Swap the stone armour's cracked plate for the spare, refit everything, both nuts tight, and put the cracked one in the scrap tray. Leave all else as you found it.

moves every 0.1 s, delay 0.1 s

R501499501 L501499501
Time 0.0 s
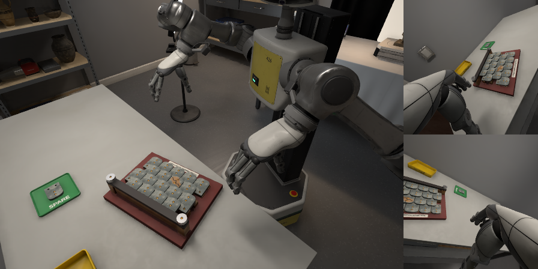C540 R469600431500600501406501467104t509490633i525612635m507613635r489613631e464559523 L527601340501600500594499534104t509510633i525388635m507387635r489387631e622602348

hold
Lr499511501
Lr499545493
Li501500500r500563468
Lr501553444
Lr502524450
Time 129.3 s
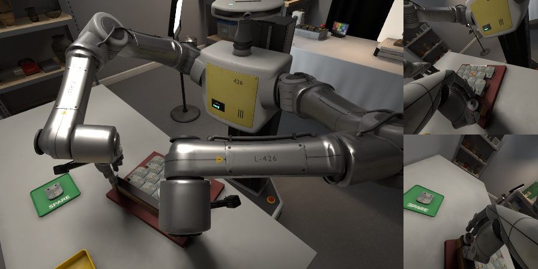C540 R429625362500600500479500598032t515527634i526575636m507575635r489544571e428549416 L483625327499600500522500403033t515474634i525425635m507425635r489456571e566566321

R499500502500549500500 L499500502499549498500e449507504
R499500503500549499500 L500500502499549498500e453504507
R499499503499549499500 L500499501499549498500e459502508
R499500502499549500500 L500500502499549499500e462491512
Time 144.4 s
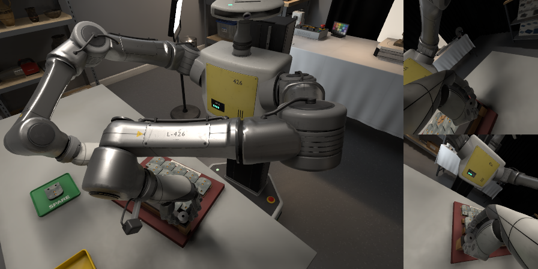C540 R429626363500600499588500547019t516533634i526567635m507568635r489544564e413554429 L482625328500600500412500452018t516466634i525432635m507431635r489456563e541560328

Rt500507498r500501497 Lt500492498r500499498
R501499500t500507498 Lt500492498
Rt500507498i499497499r500501499 Lt500492498r500499499
Rt500507498r500502499 Lt500492498r500499499
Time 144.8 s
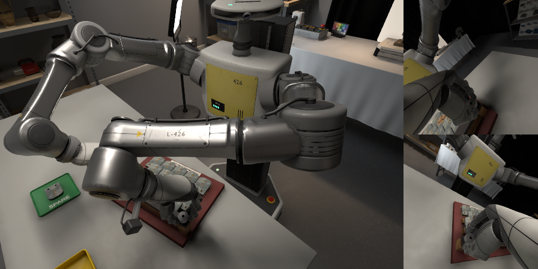C540 R429626363500600499588500547019t516533634i526567635m507568635r489545561e413554428 L482625328500600500412500452018t516466634i525432635m507431635r489455561e541560328

Rt500507498 Lt500492498
Rt500507498 Lt500493498
R501499501500497500500t500507498 L501499501499497500500t500493498
R501499501500486500500t500507499 L501500501499486500500t500493498e497491504
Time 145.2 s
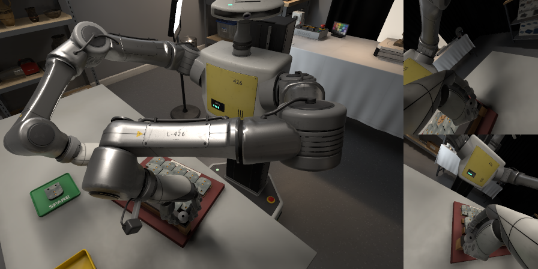C540 R429626363500600499588500548019t516533634i526567635m507568635r489547560e413554428 L482625328500600500413500451018t516466634i525432635m507431635r489454560e541560328

R501499500500474500500t500507499 L501500501500475500500t500492498e501489503
R501499500500468500500t500508498m499495498 L501498500500469500500t500491498i500504499e506494500
R501500500500468500500t500509498i499496499 L501499500500468500500t500490498i499505499e512504494
R501500501500468501500t500510497i499495498m500494497 L500499501500467500500t500489497i499506498m499505498e516506493
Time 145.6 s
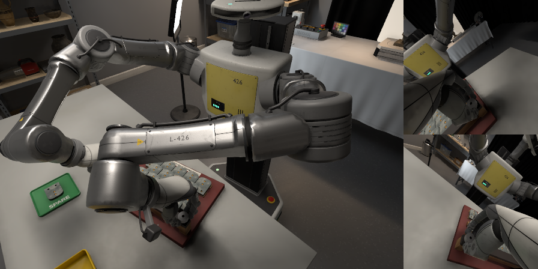C540 R428626363501600499562500578018t516533634i525567635m506568635r489547560e419555421 L482625328501600499439500421018t516466634i526432635m507431635r489454560e544557328

R501499501500467501500t500510497 L500499501500467501500t500489497e518503494
R501499501500467501500t500510497 L501499501500468501500t500489497e520499496
R501498501500467500500t500510497 L501499501500468501500t500489497e521497497
R501499501501467500500t500510497 L500499501500468500500t500489497e525503494
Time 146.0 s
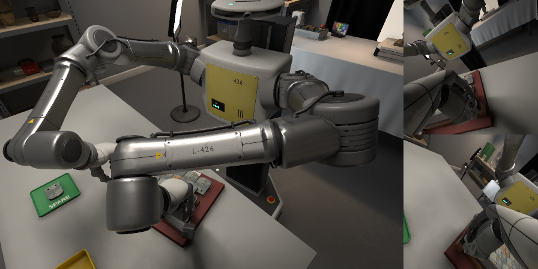C540 R428626362501600499520501598018t516534634i525567635m507568635r489547560e425553417 L482625327501600499481500402017t516465634i526432635m506432635r489454560e554555326

R501499501501467501500t500510497 L500499501500468500500t500489497e530511491
R502499501500467501500t500510497 L501499501500468501500t500490497
R502499501500467500500t500510497 L501499501499468501500t499494498i499505499m500503499
R501499502500467500500t499510497 L500499501499467501500t499492498m500504499
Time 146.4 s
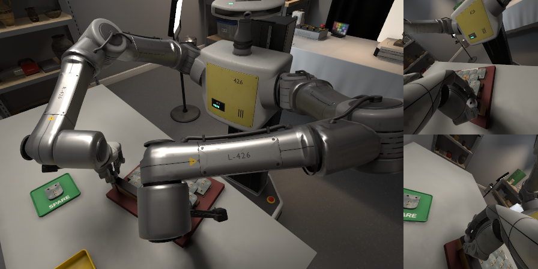C540 R428626362501600500474500597018t516534634i525567635m507568635r489547560e429548416 L483625327502600499527499404017t516465634i526432635m506432635r489454560e567557324

R501499502500468500500t499510498m499493498 L500499501500468501500t499491497i499506498e526490504
R501499501500468500500t499510497m499494498 L501499501500468501500t500489497i499507498m500505499e524487506
R501499501500467500500t499510497 L501500501499468501500t499490497e523486508
R501499502499467500500t499510497 L500499501499468501500t499490497e521485509
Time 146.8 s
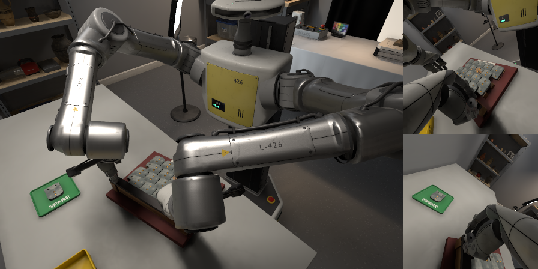C540 R429626362501600501434500575018t516534634i525567635m506568635r489547560e430542419 L483625327502600499568498426017t516465634i526432635m506432635r489454560e578551327

R501498502499467500500t499510497 L500499501499468500500t499490497e517482511
R501498502500467500500t499510497 L500499501499468500500t499490497e513477513
R501499502500467500500t499510497 L501499501499468501500t499490497e507470518
R501499502500467500500t499510497 L500500501499468501500t499490497e497461524
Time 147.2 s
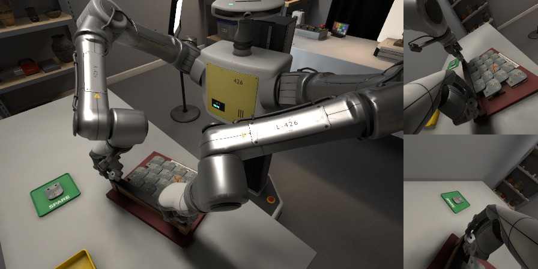C540 R429626361501600502407500537018t516534634i525567635m506568635r489547560e429536425 L484625328502600500593498464017t516465634i526432635m506432635r489454560e584541333

R500499502500469500500t499510497 L500500501499469500500t499490497e486456528
R500499502500476500500t499510497 L500499501499476500500t499490497e481461527
R500499502499482500500t499510497 L500499501499482500500t499490497e478467525
R501499502499485500500t499510497 L500499499499485500500t499490497e483478518
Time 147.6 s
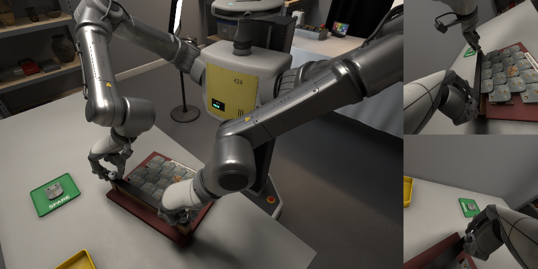C540 R429626362500600502400500502018t516534634i525567635m506568635r489547560e425533431 L484625328502600500600498500017t516465634i526432635m506432635r489454560e578525344

R501499502500485500500t498510497 L500499500499486500500t499491497m501503498e496494505
R500499502500482500500t498510497 L501500502500483500500t499490497m501504498e517519485
R500499501500475499500t498510497 L501501502500475500500t499489497e529540470
R501498502500470499500t498510497 L500499500499469501500t499490497e525545469
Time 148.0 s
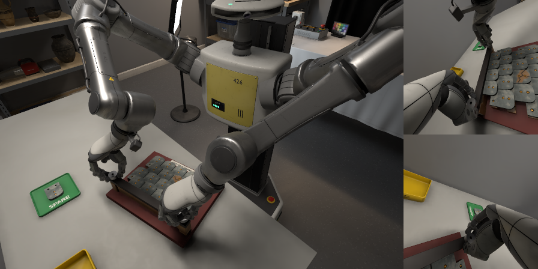C540 R430626361500600502403501475018t516534634i525567635m506568635r489547560e421532437 L484625328503600501597497525017t516465634i526432635m507432635r489454560e583529341

R500498502500468500500t498510497 L500498500499467501500t499490497e511537475
R500499502499467500500t498510497m500493497 L500498501499467501500t499490497e495520485
R500499502499467499500t498510497 L500499501499467500500t499490498i498507498e483504494
R499499503500467499500t498510497 L500500501499467500500t499490498e474495500
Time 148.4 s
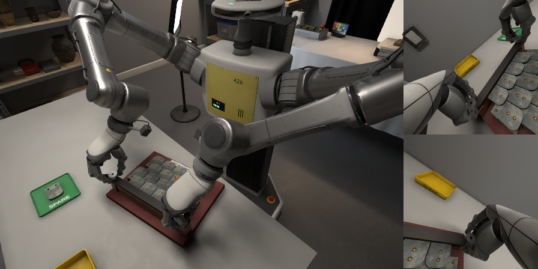C540 R430626362499600502425501434018t516534634i525567635m506568635r489547560e413533447 L484625329502600501575498566017t516466634i526432635m507432635r489454560e584538334

R499499502500468499500t498510497 L500499501499467500500t499490497
R500499502499468499500t498510497i500496499 L500499501499468500500t499489497
R500499502499468499500t498510497 L500499501500468499500t499489497
R499499502499467499500t498510497 L500499501500468499500t499489497e461487510
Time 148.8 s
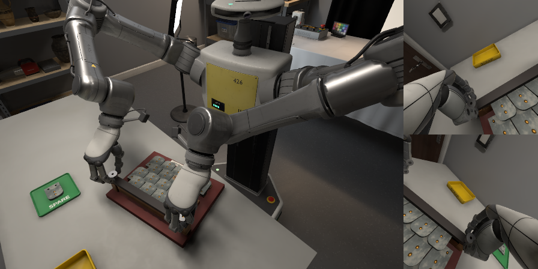C540 R430625362498600502462501407018t516534634i526567635m506568635r489547560e404539458 L483625329501600501537499593017t516466634i526432635m507432635r489454560e572534336

R499499501500467499500t497510497 L500499501499468499500t499489497m500503499e460487512
R499499501499475499500t497510497 L500499501499475499500t499489497e468491510
R500498501499487499500t497510497 L500498501499487499500t499489497
R501497501t497510497 L501497501t499489497
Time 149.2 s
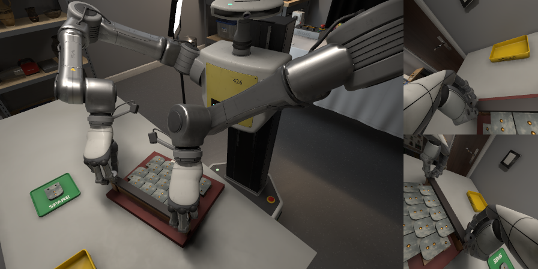C540 R430625363498600501496501400018t516534634i526567635m506568635r489547560e397547463 L483625329501600501503499600017t516466634i526432635m507432635r489454560e560530340

R501496500t497510497 L501497501500500500500t498493498i499505499m500502500
Rt497508498i499497499m500495498 L501497501t498493498
Rt497506499i499498500 Lt498493498i499505498m500502499
Rt497506499 Lt498493498
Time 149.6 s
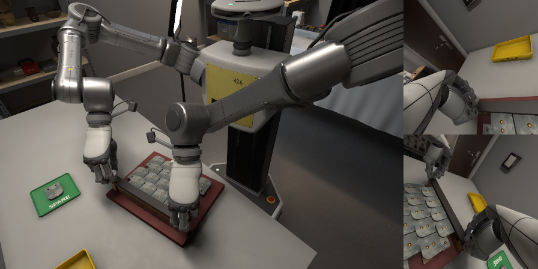C540 R430624362499600501496501400018t516533634i526567635m507568635r489547560e397547464 L483624329501600501503499600018t516466634i526432635m507432635r489454560e560530340

Rt497507498m500496498 Lt498493498
Rt497507498 Lt498493498
Rt498504499i500499499m500498499 Lt499496499i499502500m500501500
Rt500500501i500500499m500500501 Lt500499500i500500501m500500501
